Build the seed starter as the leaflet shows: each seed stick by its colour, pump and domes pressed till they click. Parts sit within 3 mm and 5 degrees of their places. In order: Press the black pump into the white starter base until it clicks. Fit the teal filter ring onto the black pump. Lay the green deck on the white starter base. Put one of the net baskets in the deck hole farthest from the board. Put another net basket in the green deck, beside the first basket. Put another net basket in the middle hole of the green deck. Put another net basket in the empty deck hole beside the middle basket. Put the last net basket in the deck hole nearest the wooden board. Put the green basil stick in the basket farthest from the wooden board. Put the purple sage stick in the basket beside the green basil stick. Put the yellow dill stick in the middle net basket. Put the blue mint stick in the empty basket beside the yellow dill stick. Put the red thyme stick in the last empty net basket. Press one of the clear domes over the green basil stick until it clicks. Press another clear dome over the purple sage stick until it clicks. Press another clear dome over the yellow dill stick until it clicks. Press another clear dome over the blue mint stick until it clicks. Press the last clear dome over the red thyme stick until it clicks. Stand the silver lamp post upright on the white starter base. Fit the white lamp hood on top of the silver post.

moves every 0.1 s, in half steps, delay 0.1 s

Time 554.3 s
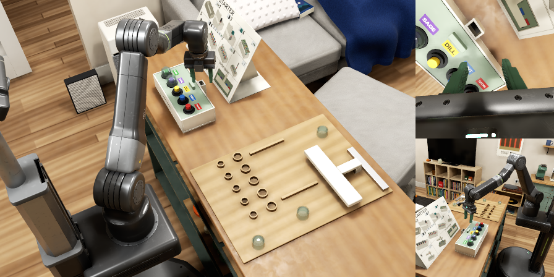C549 R475824607500600504599501488054e436714537

R595510453501508499500
R595508453501508499500
R595508453504510498500
R595510453504510498500
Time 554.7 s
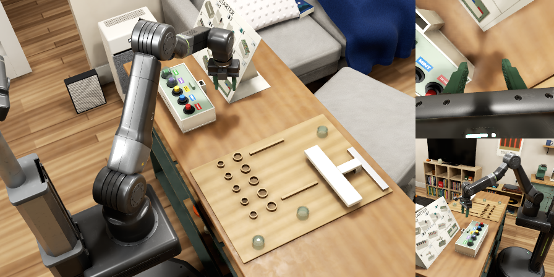C549 R497826597501600505598500482054e448715533

R595510453501508499500
R595510453501508499500
R595510453504510498500
R595510453504510498500
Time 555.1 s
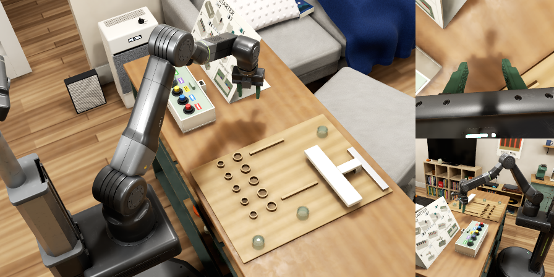C549 R518829587501600507597500475054e460718530

R595508453503508497500
R595510453501508499500
R595510453503508500500
R595510453504508498500
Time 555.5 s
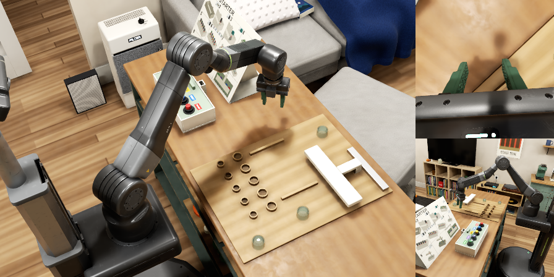C549 R539831577502600509595501469054e472723526

R595508453503510497500
R595510453503510497500
R595510453503508497500
R592512454501508499500
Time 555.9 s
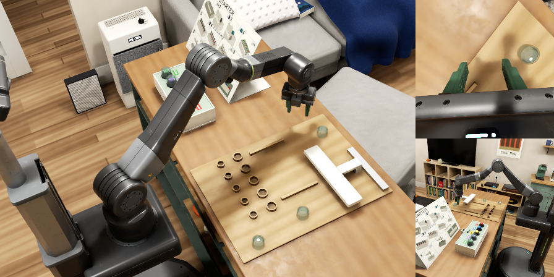C549 R561834567504599511593500462054e484731521

R590514457501508499500
R570520466503506497500
R543522476501504499500
R518516489501502499500
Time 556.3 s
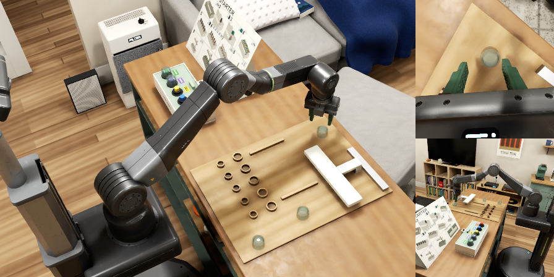C549 R578838559506599512591500458054e495742518

R505506497
hold
hold
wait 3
R496498499
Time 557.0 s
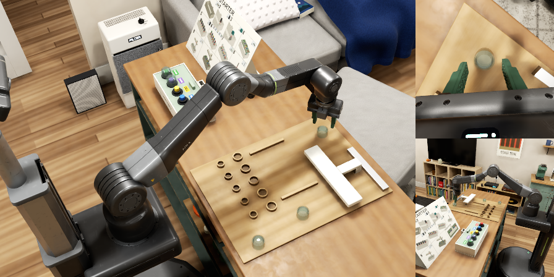C549 R580840558506599513590500457054e497745517

hold
R497498500
hold
hold
R499518499
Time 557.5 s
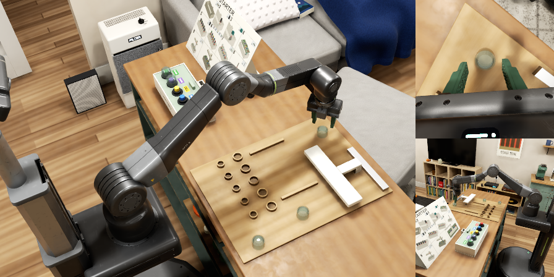C549 R580840558506599513590500457054e497745517

R499538499
R499546499
R499542499
R499530499
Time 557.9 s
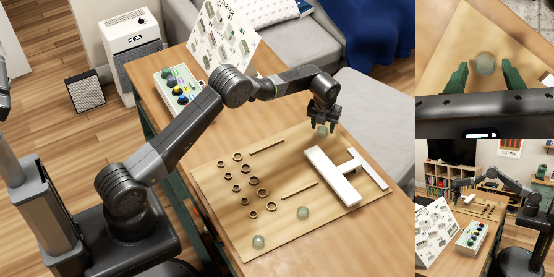C549 R580848558506599513590500457054e498749518

R499518499
R499506499
hold
hold
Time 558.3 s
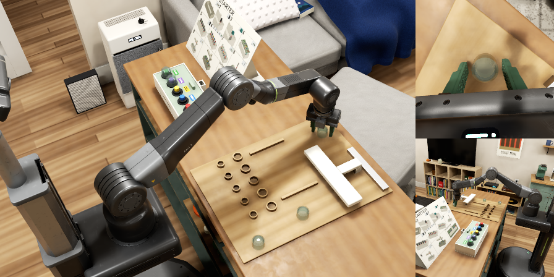C549 R580852558506599513590500457054e499751519

R499498499500500500460
R499498499500500500460
R499498499500500500460
hold
hold
R499498499500500500460
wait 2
R499488499
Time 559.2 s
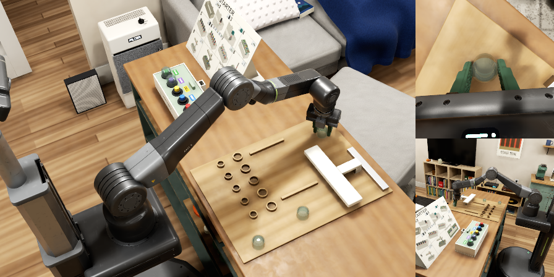C549 R580852558506599512590500457040e499751519

R499470499
R482452505
R453442517500496500500
R424448529500492500500
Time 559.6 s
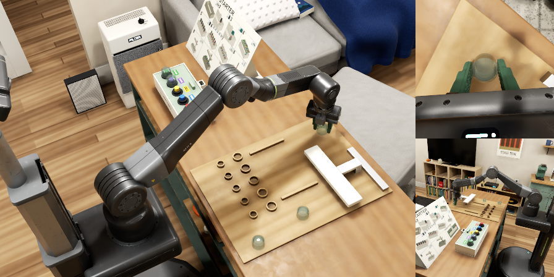C549 R578846559506599513590500457040e498747518

R408466534500492500500
R400480537500492500500
R399484538499490501500
R399484538500490503500
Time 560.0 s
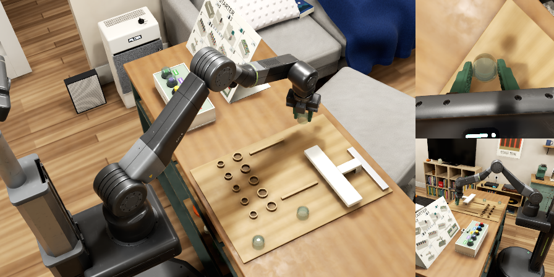C549 R560838566506599513593499463040e486732521

R397484537501490501500
R399484536500490500500
R400484537500490500500
R399486538500492500500
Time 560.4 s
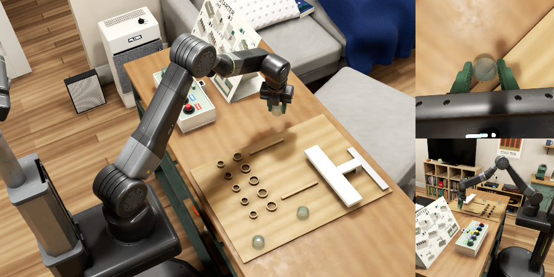C549 R537835575505599513595500470040e473722524

R397486537501492501500
R399484536501490501500
R400484537499490501500
R400484537499490501500
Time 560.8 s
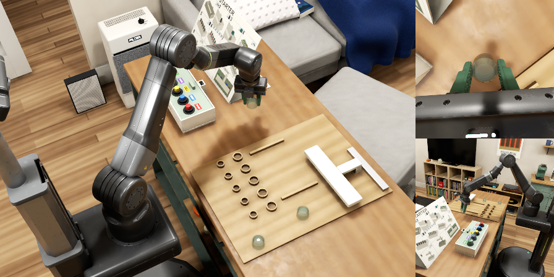C549 R515832584504599514597500476040e460715527

R400486537500490500500
R399484536501490501500
R399484536501490501500
R400484537500490500500
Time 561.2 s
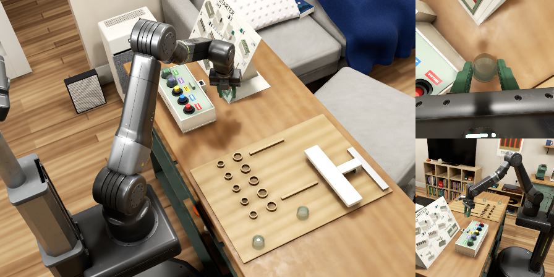C549 R493829593502599513599500484040e447711529

R400486537500492500500
R399486536501492501500
R399484536501490501500
R400486537500490500500
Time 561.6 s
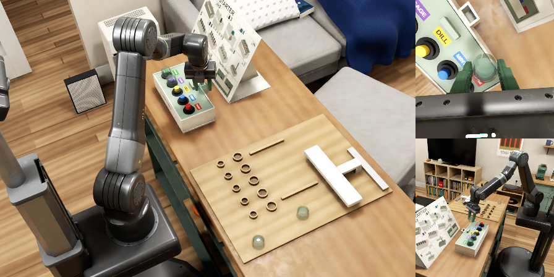C549 R473826600502599514599500490040e435708531

R401490536500490500500
R418498529501492501500
R446510519501496501500
R472512510
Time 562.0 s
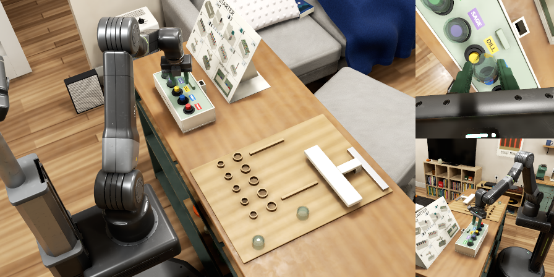C549 R450824609501599514600499498040e424708533

R490506502500498500500
hold
hold
hold
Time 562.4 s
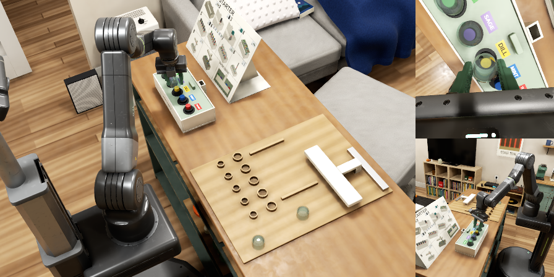C549 R446826611500599514600500499040e423709534

hold
hold
R503498497
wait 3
R500514497
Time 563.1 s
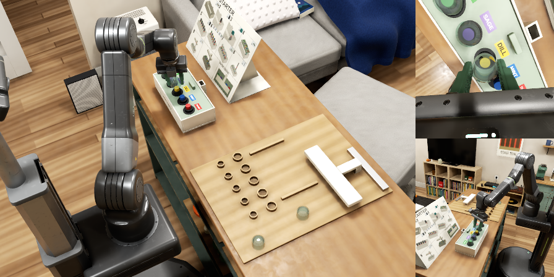C549 R447826611500599514600500499040e423709534

R500528497
R500526497
R500518497
R500514497
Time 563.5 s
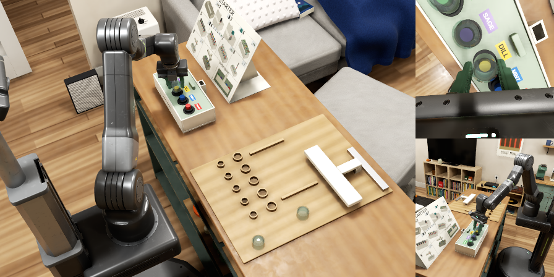C549 R447831610500599514600500499040e423711536

R499516499
R499516499
R500514497
R500508497
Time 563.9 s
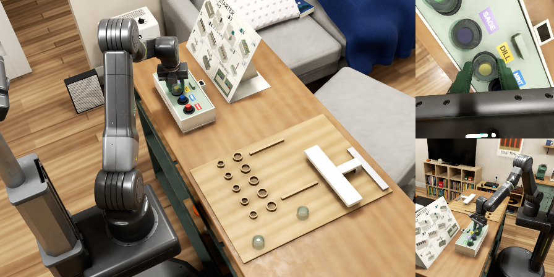C549 R446835611501599514600500499040e423713538

hold
hold
R501500499
hold
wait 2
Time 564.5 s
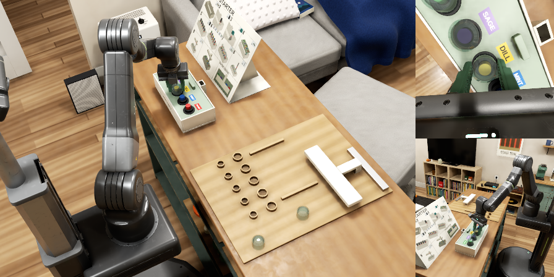C549 R447835611500599514600500499040e423713538

R500498497
hold
hold
hold
hold
R500498497500500500514
R500498497500500500510
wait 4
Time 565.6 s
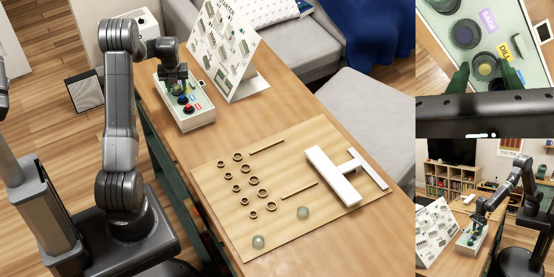C549 R447835610500599514600500499050e423713538

R499478499
R499440499
R510426482
R533438454
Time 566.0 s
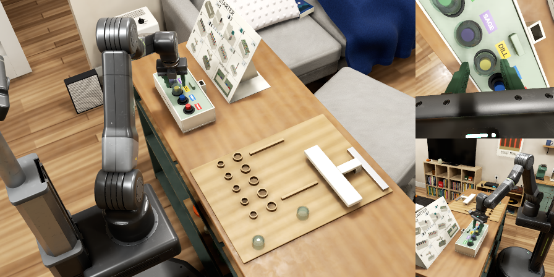C549 R447827610500599514600500499050e423711535

R550464432499502501504
R558488420497502500500
R562504416497502500500
R562508416497502500500
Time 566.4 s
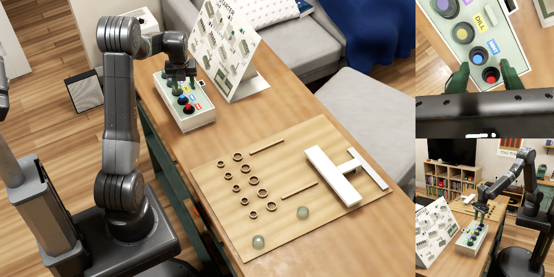C549 R458821595500599513600500498050e427702525

R563510414497502500500
R563510414496502499500
R563510414
R562508416497500500500
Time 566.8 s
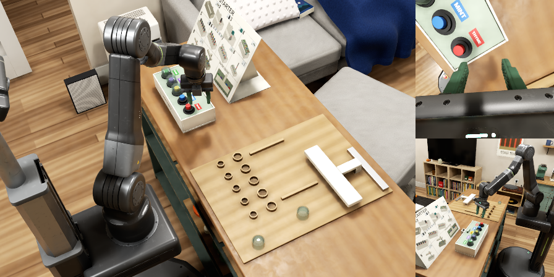C549 R470823579500599511600500497054e434699518

R562508416497502500500
R563510414
R561510413496502499500
R561508413
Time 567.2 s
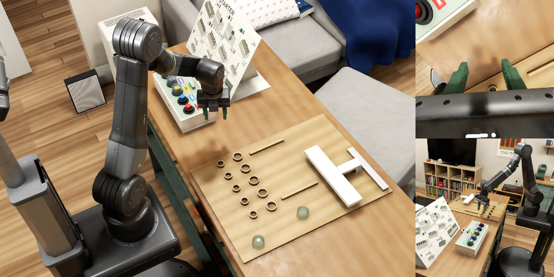C549 R486826558500600509600501496054e442697511

R562508416
R562510416497502500500
R562510416496502499500
R563508414496502499500
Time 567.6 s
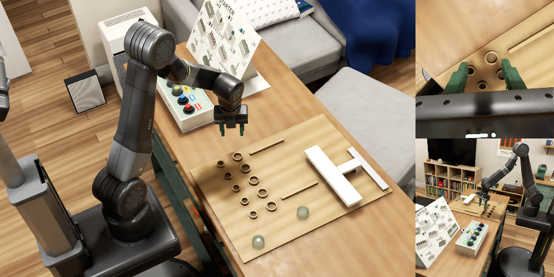C549 R498828542500600508600501495054e450696505

R563508414
R562510416497502500500
R562510416496502499500
R560510414
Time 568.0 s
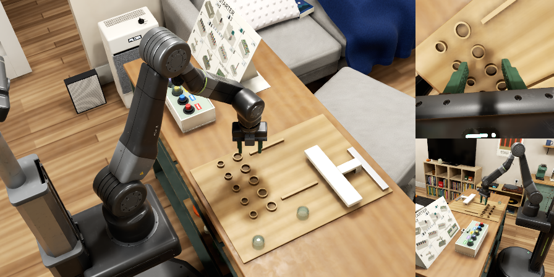C549 R514830521500600505600501493054e460698498

R560508414497502500500
R562508416496502499500
R562510416
R560510417497502500500
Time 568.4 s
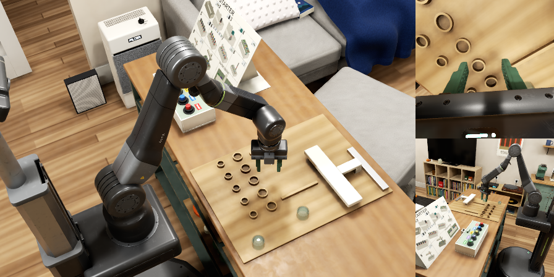C549 R528833502500600503600501492054e470700491

R562508416497502500500
R562508416496502499500
R560510417
R558514420
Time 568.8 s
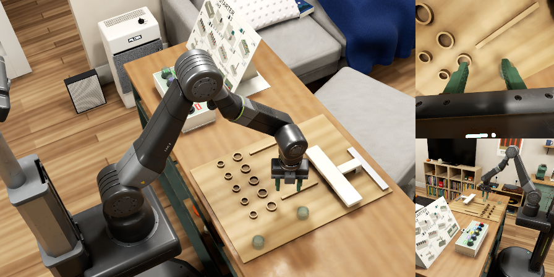C549 R541835484499600502600501491054e480705483

R547518435499502499500
R530522457
R516518479497500497500
R504508493
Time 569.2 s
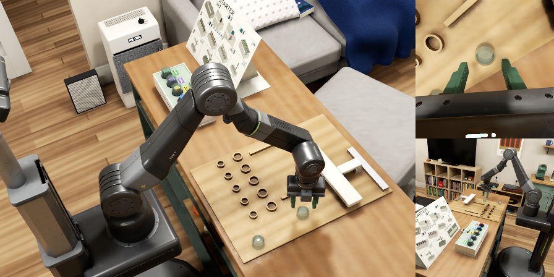C549 R551839471499600501600501490054e489711476

hold
R496498502500500500500
hold
R496506504
R496518510
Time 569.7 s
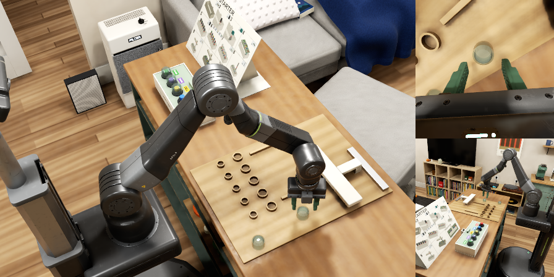C549 R551840471500600500600500490054e489712476

R495534512
R496550504
R497548500
R497532500
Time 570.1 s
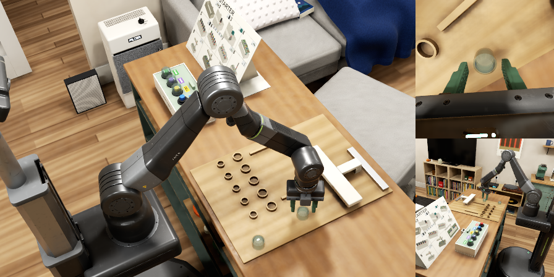C549 R551847473500600500600500490054e493716478

R497512500
R497502500
hold
R497498500500500500460
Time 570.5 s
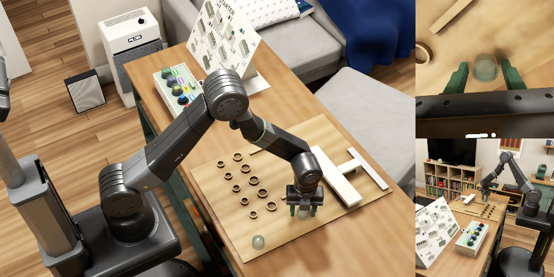C549 R550852472500600500600500490054e496718478

R499498499500500500460
R500498500500500500460
hold
R497500500500500500460
hold
R497496500
R497480500
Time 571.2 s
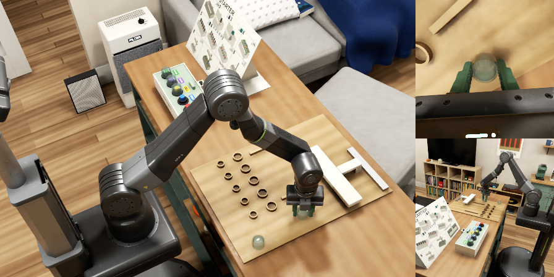C549 R551852472500600500600500490040e496719478

R496460504
R477448525
R459446549
R446458567500498500500
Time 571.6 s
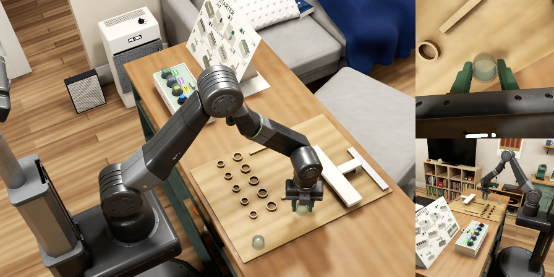C549 R549845475500600500600500490040e491714479

R439474577
R435484582500498500500
R434488580
R434488580500498500500
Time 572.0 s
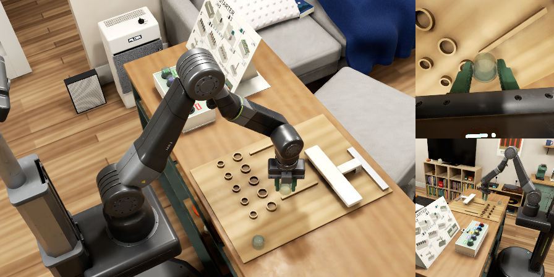C549 R536838491500600500600500491040e480706487

R435488582
R437486580501498501500
R435486579
R435488579501498501500
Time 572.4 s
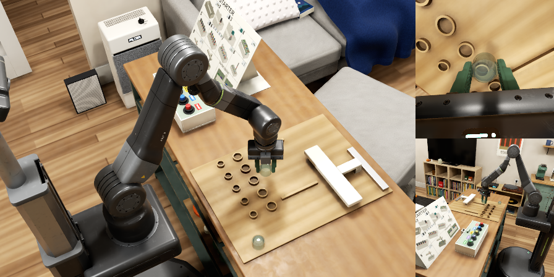C549 R522836509500600499600500493040e469702496

R435488579
R437486580
R435488579500498500500
R435488579
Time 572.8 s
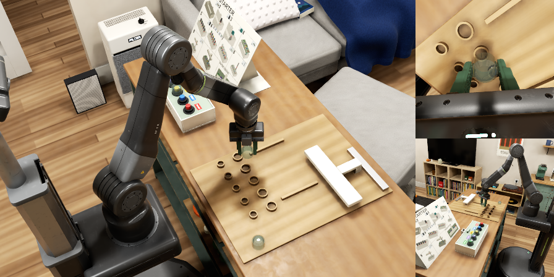C549 R510833525500600500600500494040e459699503

R435488579501498501500
R435486579
R435486579501498501500
R435486579
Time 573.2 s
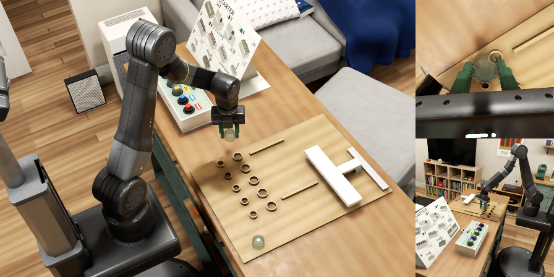C549 R494831545500600499600500495040e449699510

R435488579501498501500
R437488577
R437488577
R437488577500498500500
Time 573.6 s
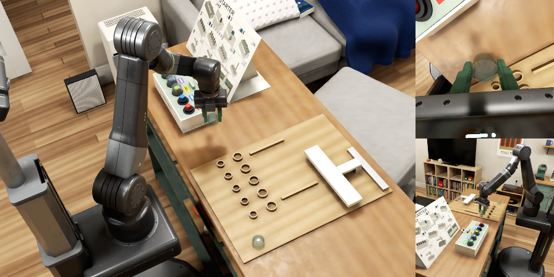C549 R480828563500600500600500496040e440699516

R435488579
R435486579501498501500
R437486577
R438490576501498501500
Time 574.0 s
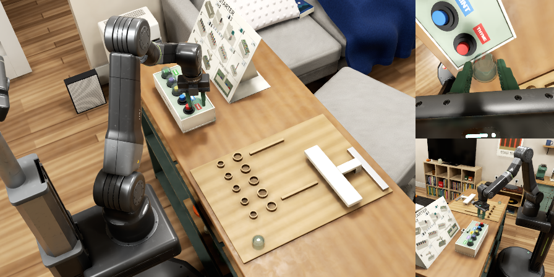C549 R465826581500600499600500497040e433702523

R442496571
R458506551
R476514530
R491510510
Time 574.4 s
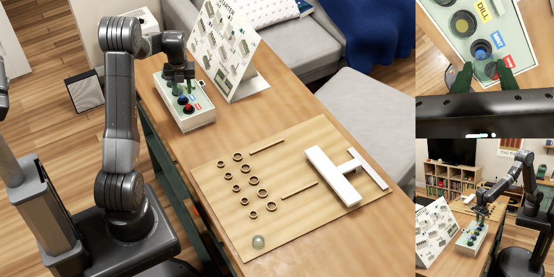C549 R454825595500600499600500498040e427707531

R497502500
R500498497501498499500
hold
R500498497500500500500
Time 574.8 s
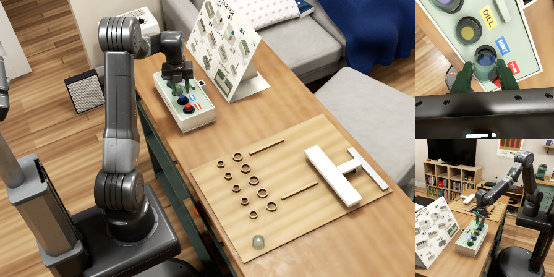C549 R452827598500600500600500499040e426708532

R500502497
R501514496
R502526494
R501526496
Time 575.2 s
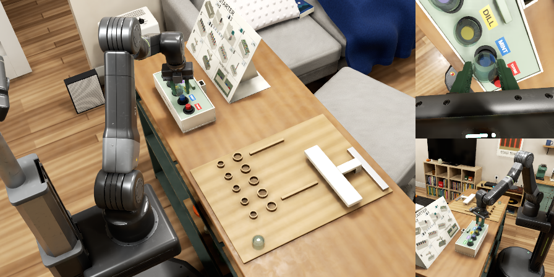C549 R452828598500600500600500499040e426708533

R500518497
R500514497
R500516497
R500516497
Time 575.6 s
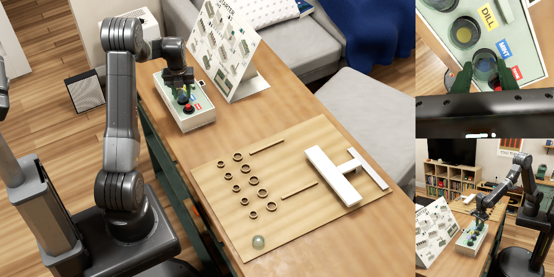C549 R452833597500600500600500499040e427711535

R500514500
hold
hold
R501500499
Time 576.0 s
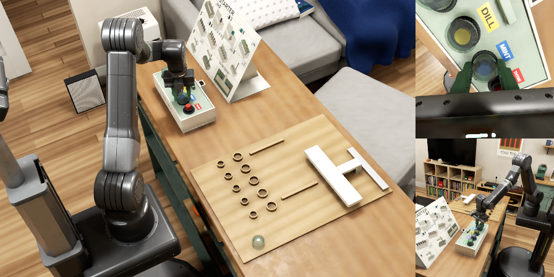C549 R452835597500600500600500499040e427712536

hold
hold
hold
R500498497
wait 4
R500498497500500500514
R500498497500500500511
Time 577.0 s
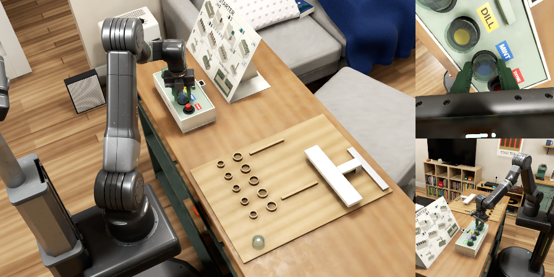C549 R453835597500600500600500499040e427712536

hold
hold
R499478499
R499442499
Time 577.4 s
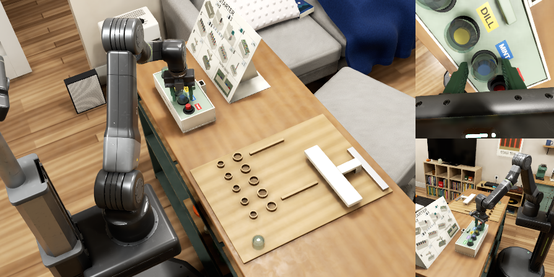C549 R453835597500600500600500499051e427712536

R506426481
R518440449
R529466422500502500503
R536488409
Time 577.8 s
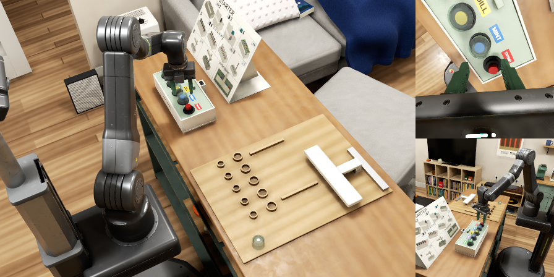C549 R454823592500600500600500499051e427704527

R538502403
R538508403500502500500
R537510402
R538510400499502499500
